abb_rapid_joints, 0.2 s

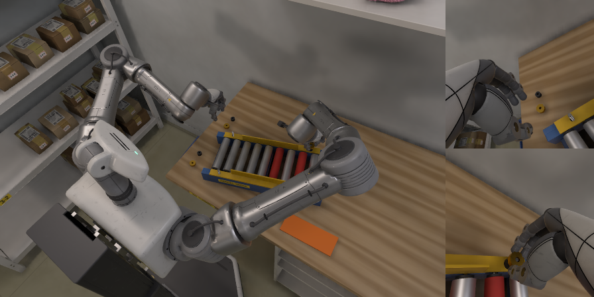R joints 109 62 -120 98 -108 45 -100, 668 -256 98, -1 -1 -100, 98 -18 -1, 19, tips 16 32 134, 26 67 135, 7 66 135, -11 47 60. L joints 91 55 -82 136 62 -96 118, 560 109 181, 0 1 -100, -95 -31 0, 39, tips 14 -23 134, 26 -77 135, 7 -78 136, -11 -43 71. Torso joints 632. Base. Camera -41 -505 1103, 41 43 -80, 59 -80 -12
T_ROB_R: MoveAbsJ [109.0,62.2,-119.9,98.3,-108.4,45.1,-99.9], vmax, fine, tool0;
T_ROB_R: g_MoveTo 18.5;
T_ROB_R: Set_thumb [15.5,31.7,133.7];
T_ROB_R: Set_index [25.7,66.6,134.9];
T_ROB_R: Set_middle [7.0,66.3,134.6];
T_ROB_R: Set_ring [-11.4,47.0,60.4];
T_ROB_L: MoveAbsJ [91.3,55.2,-81.7,136.1,61.9,-96.4,118.3], vmax, fine, tool0;
T_ROB_L: g_MoveTo 38.6;
T_ROB_L: Set_thumb [14.0,-22.8,133.8];
T_ROB_L: Set_index [26.0,-77.4,135.4];
T_ROB_L: Set_middle [6.9,-77.9,135.5];
T_ROB_L: Set_ring [-10.8,-43.3,71.3];
Set_torso [632.1];
Set_base [0.0,0.0,0.0];

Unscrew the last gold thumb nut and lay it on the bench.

T_ROB_R: MoveAbsJ [106.9,66.1,-119.6,97.2,-102.7,33.8,-121.6], vmax, fine, tool0;
T_ROB_R: g_MoveTo 3.2;
T_ROB_R: Set_thumb [15.6,59.9,123.1];
T_ROB_R: Set_index [23.3,52.2,129.1];
T_ROB_R: Set_middle [5.5,52.8,128.7];
T_ROB_R: Set_ring [-11.4,47.1,60.4];
T_ROB_L: Set_thumb [13.7,-23.0,133.8];
T_ROB_L: Set_middle [7.0,-78.1,135.6];
T_ROB_L: Set_ring [-10.8,-43.3,71.4];
Set_base [-0.1,0.1,0.0];
